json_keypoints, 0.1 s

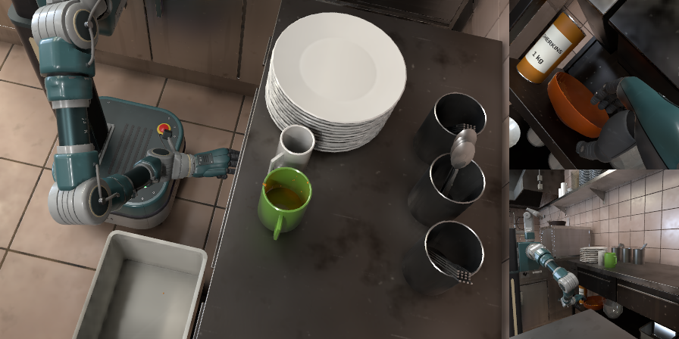R 420 -144 121, 59 14 -80, 71 38 59, 61, tips 15 9 125, 21 85 126, 4 85 125, -12 86 122, -28 89 109. Camera 505 -822 1485, -2 45 -89, 98 20 8
{"arm": {"points": [349.9, -161.6, 217.2, 391.4, -159.9, 97.5, 449.1, -129.0, 145.5], "thumb": [14.8, 9.1, 124.6], "index": [21.2, 85.3, 125.7], "middle": [3.9, 85.2, 125.5], "ring": [-12.4, 85.8, 121.5], "little": [-27.7, 88.5, 108.9]}}

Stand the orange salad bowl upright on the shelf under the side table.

{"arm": {"points": [307.4, -171.7, 223.8, 338.2, -175.5, 95.3, 417.1, -133.2, 160.8], "thumb": [14.8, -8.9, 123.6], "index": [21.2, 99.3, 125.7], "middle": [3.9, 103.2, 125.5], "ring": [-12.4, 103.8, 121.5], "little": [-27.7, 101.5, 103.9]}}
